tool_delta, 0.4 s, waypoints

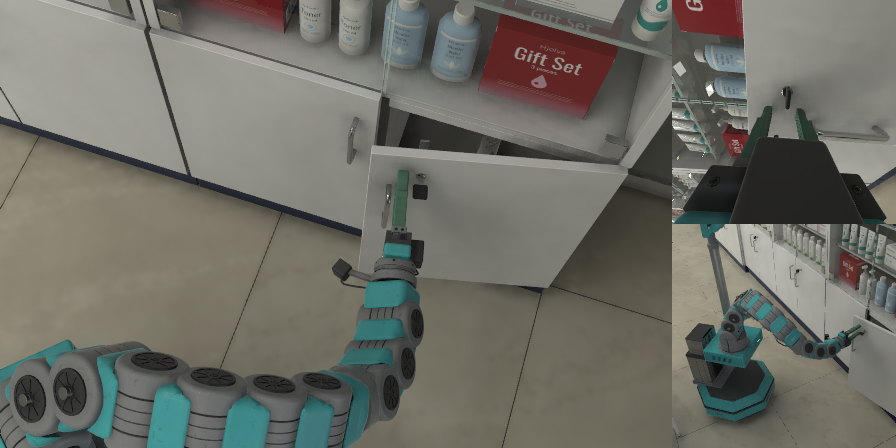R 125 1267 619, 10 0 99, 0 100 0, 34. Camera 1828, 2 92 40, 100 -2 0

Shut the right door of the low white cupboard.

R531502500501497500500
